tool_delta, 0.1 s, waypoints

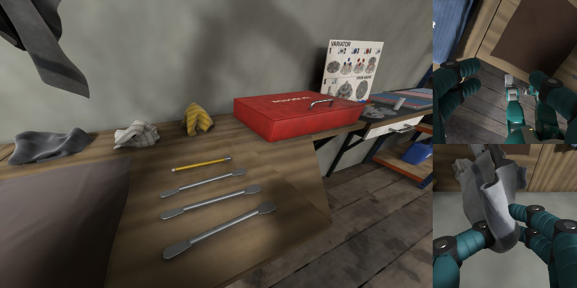R -229 -249 206, -35 91 24, -83 -18 -53, 0, tips 0 -6 141, 12 10 145, -12 9 144. L -362 -129 0, -15 98 14, 69 0 72, 50, tips 0 34 145, 12 -33 147, -12 -33 147. Base. Head -46 32. Camera 1063, 0 53 85, 100 0 0

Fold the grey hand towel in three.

R500501500500499501500t500519488i500480490m500482491 L500500501499500500499t500500500i500500500m500500500 B518522602 E502500
